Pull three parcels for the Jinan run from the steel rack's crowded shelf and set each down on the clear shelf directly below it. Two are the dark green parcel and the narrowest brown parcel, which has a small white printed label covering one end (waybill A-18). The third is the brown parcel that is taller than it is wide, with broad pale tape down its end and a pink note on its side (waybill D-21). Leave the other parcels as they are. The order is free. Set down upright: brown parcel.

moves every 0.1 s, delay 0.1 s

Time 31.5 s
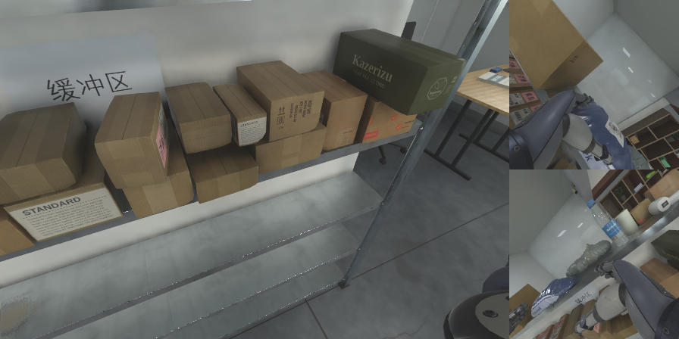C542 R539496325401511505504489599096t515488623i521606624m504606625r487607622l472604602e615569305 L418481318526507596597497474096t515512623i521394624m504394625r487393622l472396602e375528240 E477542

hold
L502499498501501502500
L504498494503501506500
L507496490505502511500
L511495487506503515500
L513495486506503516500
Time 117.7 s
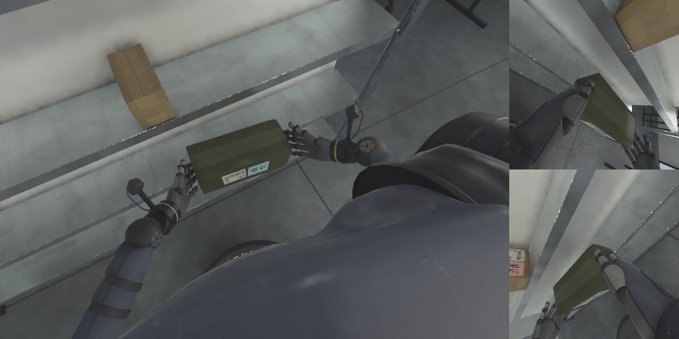C566 R520653333403515481494563578030t556604574i527643597m504654601r482645598l460623585e594613249 L472654315584516552549436440030t555396574i527357597m504346601r482355597l460376585e425623197 E472566

R485478492e495485508 L520471504i502502503l499499498e482476516
R485477492e495485508 L520470503i501503504r500503503e483476515
R486476492e495484508 L520469503i501504505e483476515
R486475492r501497504e495484508 L521469503r500504503l500499498e483476515
R486477492e495484508 L521470503l500499498e482476516
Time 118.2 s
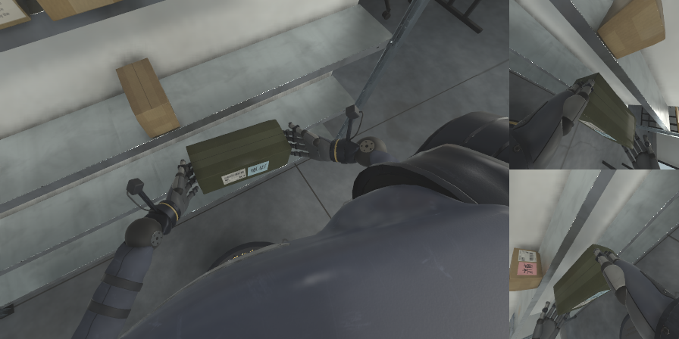C566 R520652333403515481494563578030t556604574i527643597m504654601r482645598l460623585e594613249 L472654315584516552549436440030t555396574i527356597m504345600r482355597l460378586e425623197 E472566

R486478492e495485508 L521471503i501504504r500504504e482476516
R485477492e495485508 L520470504e483476516
R485475492r501496505e495484508 L520469504e483476515
R486475492e495484508 L521469503e483476515
R486476492r502494506e495485508 L521470503e483476515
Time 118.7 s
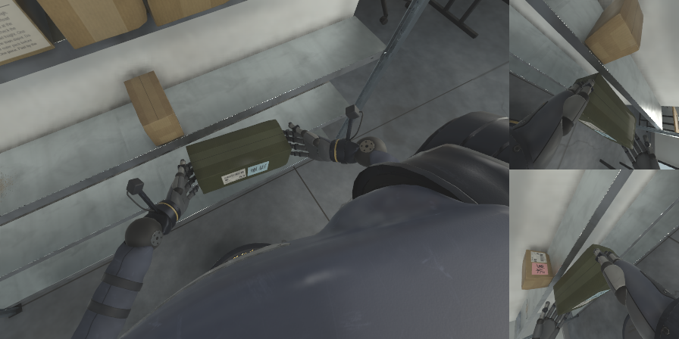C566 R520652333403515481494563578030t556604574i527643597m504654601r482645598l460623585e594613249 L472654315584516552549437440030t555396574i527357597m504345600r482355597l460379587e425623197 E472566

R486477492m503471523r502493507e495485509 L521470503r500504505e483476515
R485478492r501497503e494485509 L520471503e482476516
R485478492i499496505r501497503e494485508 L520471503i500504504e482476516
R485476492r501498502e495485508 L521470503r500503504e483476516
R486476492e495485508 L521470504e483476516
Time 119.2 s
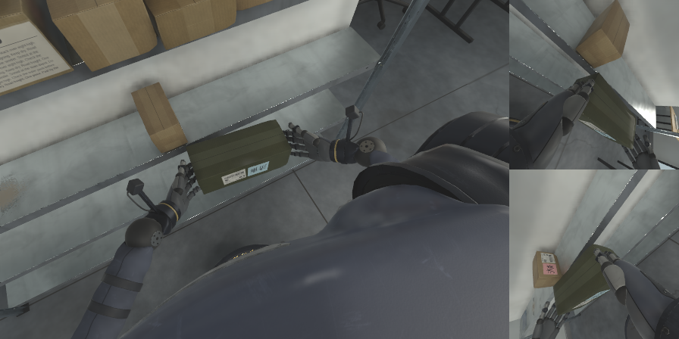C566 R520653333403515481494563578030t556604574i527643597m504654601r483645598l460623585e594613249 L471654315584516552549436440030t555396574i527357597m504346601r482355597l460379587e425623197 E472566

R486476492e495485508 L521469504i500504505e483476516
R486478492e494485509 L521471503e483476516
R485481492i500496504e493485509 L520474503e482476516
R485486492m502470523e493489509 L520479503e482479517
R485490492e494496509 L520483504r501503503e482486517
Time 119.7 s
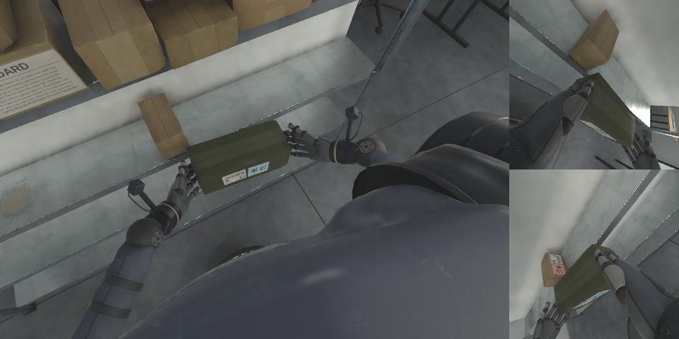C566 R520654333403515481494563578030t556604574i527643597m504654601r483645598l460623585e593613249 L471656315584516552549436440030t555396574i527357597m504346601r482355597l460378587e425623197 E472566

Li501504504e482493516
hold
hold
Rr500497502 L521489503r500503504
R488495494 L523487505
R493493496 L527485508r500504504
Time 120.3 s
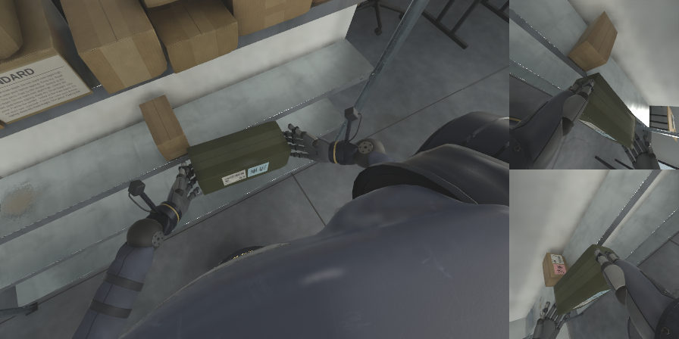C566 R521654334403515481494563578029t556604574i527643597m504654601r482644597l460623585e593613249 L472656316584516552549436440030t555396574i527357597m504346601r482355597l460378587e425623198 E472566

R498490500r501498502 L533482512r500502502
R503488504r500499502 L537479515i500504504r500503502
R508486509 L540477519r501504504
R513484513 L542475523
R515483518r501497503 L543474527i500504504m504530523r501505505
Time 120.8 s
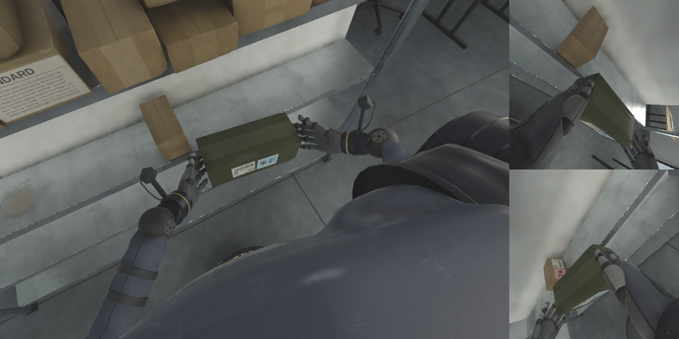C566 R530649341403515480494563577029t556604574i526643597m504654601r482644598l460623585e598611254 L481650322584516552549436440030t555396574i527357597m504346601r482355597l460378587e435627204 E472566

R515483523i500497504r501498503 L542476530i500504504
R511486525 L537479532i500504504r500505505
R504490524 L530482532i500503504r500505505
R496493524i501498503m503471522r500499501 L521487531i500503504m504528522r501505505
R489496525r501498502 L513491532i500502503l500499498
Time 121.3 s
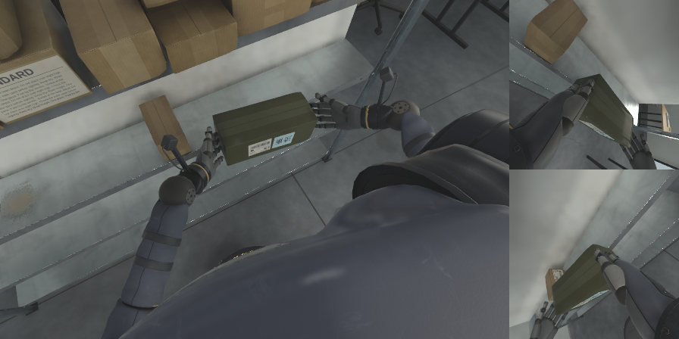C566 R540644356403514480493563577029t556604574i526644597m504654601r482644599l460623585e600610268 L490644338585515551547436439028t555396574i527359599m504347602r482357599l460378587e443628219 E472566

R483498529i501497504 L508493536i500501501l500498497
R478499532m503472522r500499501 L505494540i500501501m504527521r500503504
R473499534i500497502 L502495543m504526520
R469500534r500500499 L499495543i500500501r500503504
R468500532i500498502m503472522 L497495541i501500500r500502502
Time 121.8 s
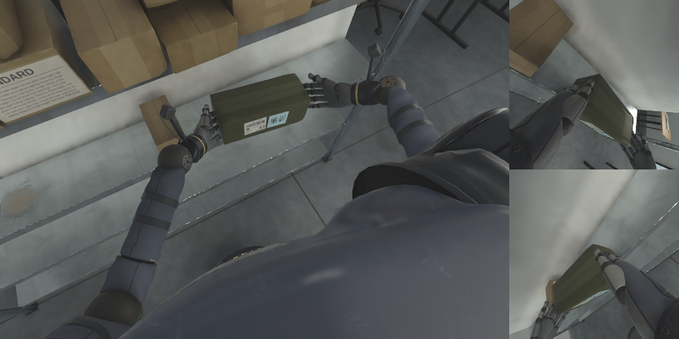C566 R535645377403513479492563577029t556604574i527643597m504654601r482644598l460623585e593612288 L484645358585514550547436439029t555396574i527358599m504347602r482356599l461378587e439623239 E472566

R468501528i501497503m503472522 L498495537i500501500r500502502
R470503522 L501496531i500502501
R473505515 L504498525i500499499r500502502
R477506509m503472522 L509499518i500500501
R480506502i500496504r500500501 L513499511i500499500
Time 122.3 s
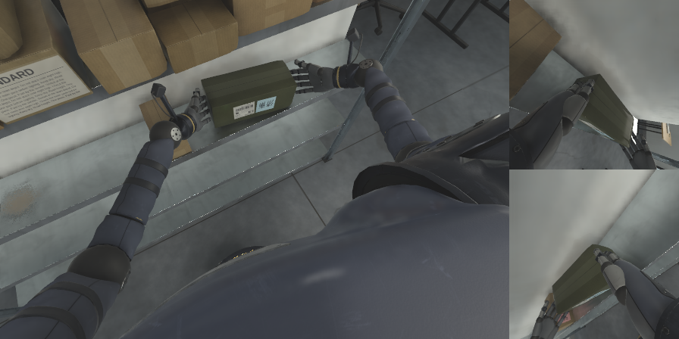C566 R527649391403514479493563577029t556604574i527643597m505654601r483644597l460623585e582611303 L477649373585514551547436439030t555396574i527357597m505346601r482355597l461378587e435615255 E472566

R482504497 L516498505
Li500500499
Ri499497504r500499501 Lm504528523
Rm501473522 Lr500503504
Li500501501
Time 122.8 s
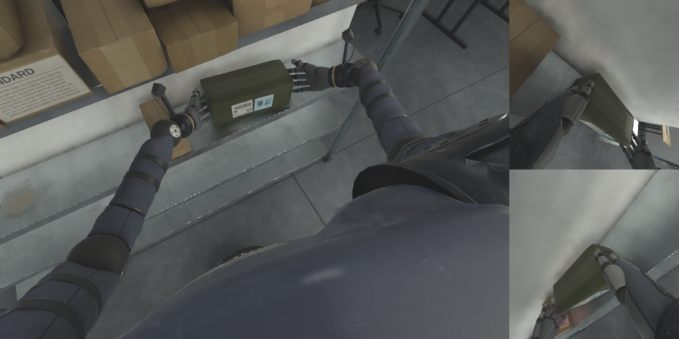C566 R526650393403514480493563578029t556604574i528643597m505654601r483645598l460623585e580611305 L476651375585513551546436439030t555396574i527356597m504345600r482354596l461378587e435614257 E472566

R489499493 L515491499503506496500i500501500
R495500495 L509493499503504497500i500500499m504529523
R501500497i498497503 L504495498502502498500e493498501
R507500500m500474520 L499497498502501498500l499498497e489497501
R510499502i500502498m499476518r500501499 L496497498501501498500i500497496r500499499
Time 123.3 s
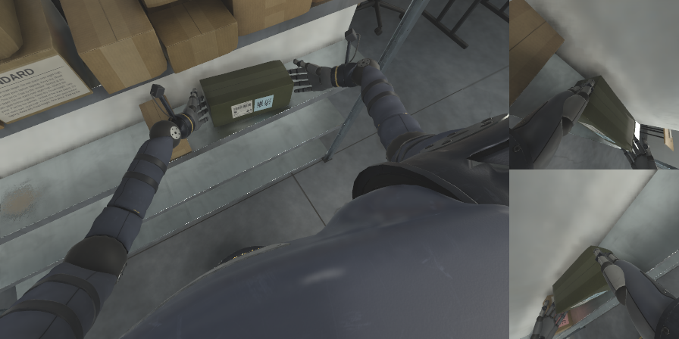C566 R529651394403512477490563577023t556604574i526640600m506645611r483644598l460623585e580609308 L473652375583515553549436441024t555396574i527359600m505355610r482357600l461378587e433614256 E472566

R510497503i501503497m500479514 L495497498501500498500m504518513r500498498
R511496499i501503497m501486509 L497496494m504512508r500498497
R512495492m502492505 L501496488m502506504
R515495482m501499500 L507495479501501499500m500506503
R519496473m500504497 L512495470m500499499
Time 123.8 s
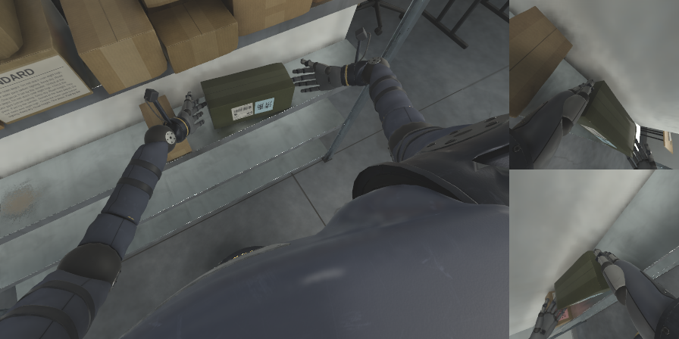C566 R536650391404509474486564576017t556604574i527644597m506629622r483645597l460623585e583608308 L472652370583514554549436441019t555396574i526358599m509366619r482355597l460378587e432617251 E472566

R523495465m499515489 L515495463m499496497
R524494459m499517487 L518494458m499493496
R523493457m499514489 L517494457m498493495
R522492459m499510491 L515493459m497493495
R518492465m500507493 L513493464m497490490
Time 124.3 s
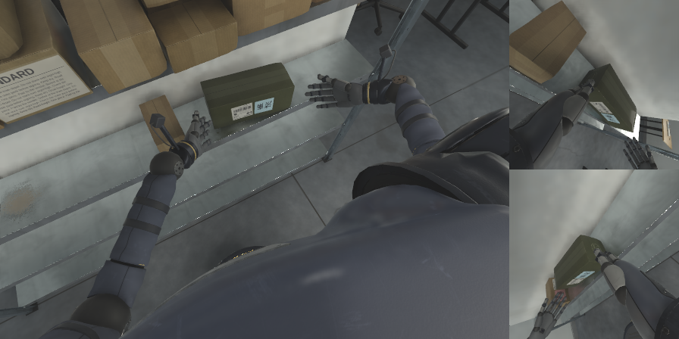C566 R548647371404509474486564576027t556604574i527644597m504649607r483645597l460623585e596610286 L480649349583514554549436441023t555396574i526358599m507357612r482355597l460378587e436626229 E472566

R514494472 L510494471e503505472
R509496481 L507496481m499493492
R504498492 L503499492
hold
L500500501
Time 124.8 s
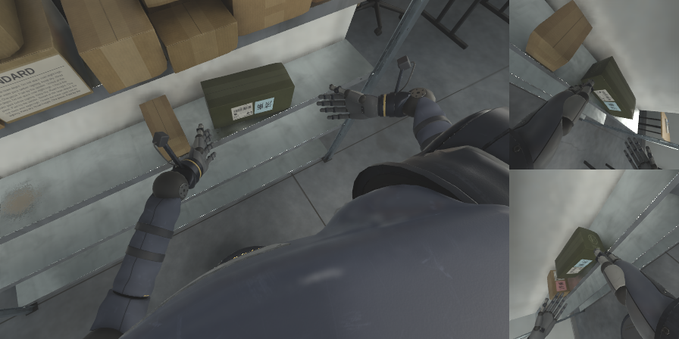C566 R553645362404509474485564576029t556604574i527644597m505653602r483645597l460623585e601609277 L483647340583513554549436441028t555396574i526358599m505347602r482355597l460378587e438627221 E472566

hold
E506492
E520470
E537445
E546431
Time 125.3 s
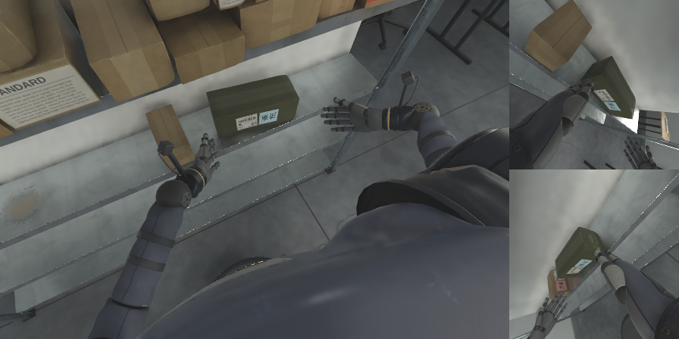C558 R564647354402509483492564577029t556604574i527644597m505653602r483645597l460623585e604611265 L493649339588513546543436437028t555396574i526358599m505347602r482355597l460378586e437630224 E477558

Ll500498498 E541439
hold
hold
Ll500498498
hold
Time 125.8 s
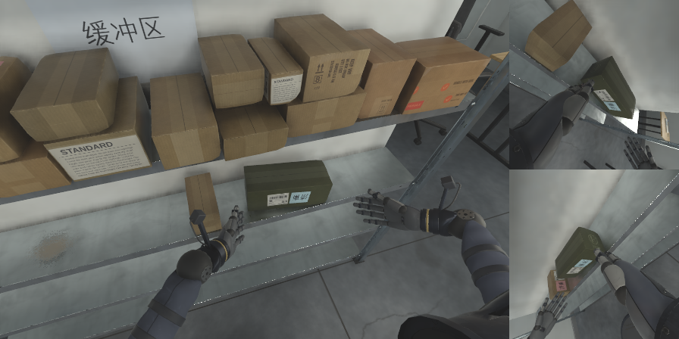C548 R578651344401509494501564577029t556604574i527644597m505653602r483645597l460623585e607615251 L506652336593513536535436432028t555396574i526358599m505347602r482355597l460376584e436633229 E484548

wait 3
Lt503501500i500500499
Lt522518508i499503502m500502502r500500501
Lt530550524i497504503m499509505r502503503l501499499
Lt512583537i496508504m499514505r504509506l504500500
Lt470600533i496505501m499518503r504509505l507499500
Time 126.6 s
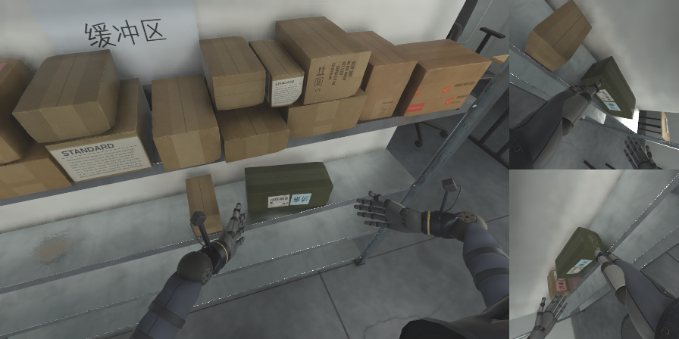C548 R578651343401509494501564577029t556604574i527644597m505653602r483645597l460623585e607615251 L506652336593513535535436432053t581427590i524364605m504353606r483357600l461376584e436633229 E484548

Lt437592511m500510501r503509503l507499499
Lt443556497i499502500m500507500
Lt467529489r501504500
Lt487511493
Lt497505495l501500500
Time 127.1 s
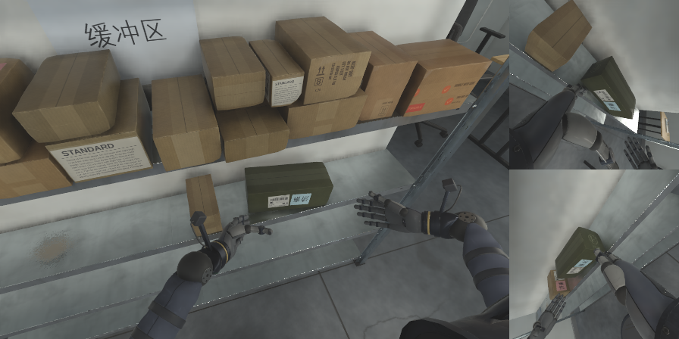C548 R578651343401509494501564577029t556604574i527644597m505653602r483645597l460623585e607615251 L506652336593513535535436432096t518534611i521370607m504369608r487369604l468375583e436633229 E484548

Lt498501497
L499497499501500502500t499494505i500508507m500508507r500507507l502506507
L499492498504500505500t499488509i500512510m500512510r500511510l503510511
L500485497507500508500i500513510m500512510r500511509
L500479497509500512500t500491506i500513509m500513509r500512509l501509508
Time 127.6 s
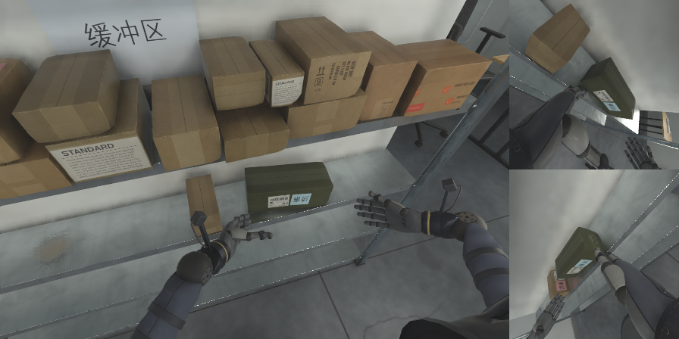C548 R578651343401509494501564577029t556604574i527644597m505653602r483645597l460623585e607615251 L506649336592518536539442429096t515527614i521381616m504380617r488379613l472383593e438633227 E484548

L500475496510500514500t500495503i500513508m500513507r500512508l500511509
L500474496511500515500t500496502i500513506m500513505r500512506l500511508
L501474496511500515500t500497502i500514504m500512503r500513503l501510507
L501474496511500515500t500495503i500505502m500509501r500511501l501505503e506501497
L502474495511500514500t500493504i500504500e505500498
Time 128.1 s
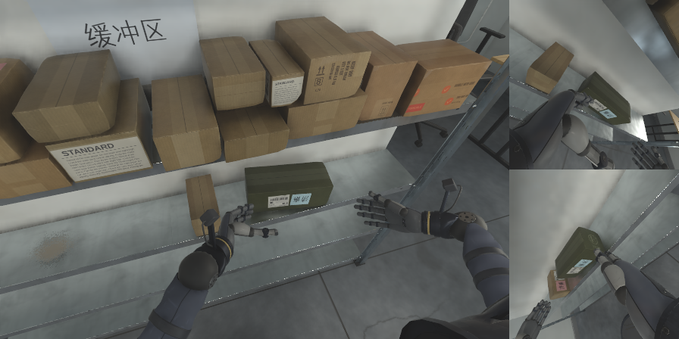C548 R578651343401509494501564577029t556604574i527644597m505653602r483645597l460623585e607615251 L505637334585533541551467420096t515520619i521400625m504398625r488397621l472397603e442634224 E484548

L502474496511500514500t500492504i500502500l500503502e506500498
L502475496511499514500t500488503e507500499
L502475496511499515500t500491502i500504501m500503500
L503475495511500515500t499500500i500501500m500501500
L504475495511500514500t500497500
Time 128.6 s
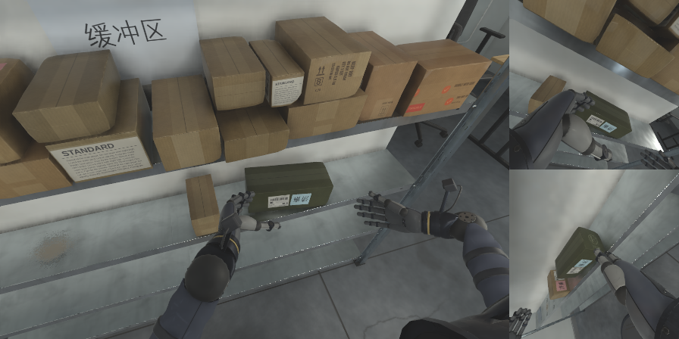C548 R578651343401509494501564577029t556604574i527644597m505653602r483645597l460623585e607615251 L506623332572547551556503417088t515507624i521404626m504403625r488401621l472401605e445634224 E484548

L504475495511500514500t500498500i500498499m500499500
L504475495511500515500
L504475495511500515500i500499500e501500508
L505476495511500515500e500499509
L505476496511499514500e503499508
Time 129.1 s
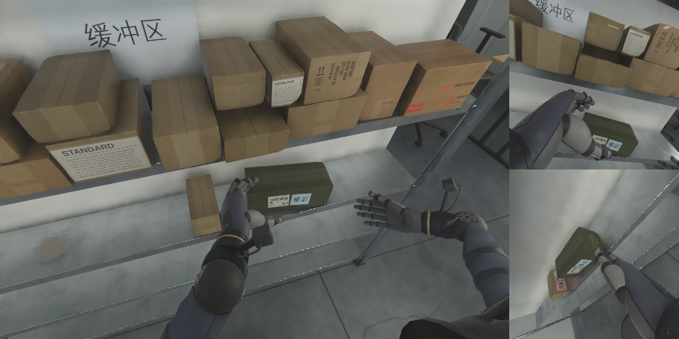C548 R578651343401509494501564577029t556604574i527644597m505653602r483645597l460623585e607615251 L507611329559553560552532421088t515505624i521402625m504402625r488401621l472401605e447634227 E484548

L506476496511498514500
L507476496511497514500e507499510
L507476497510495514500e502497518
L506477499510495514500e498495525
L506477501510495514500e496494529
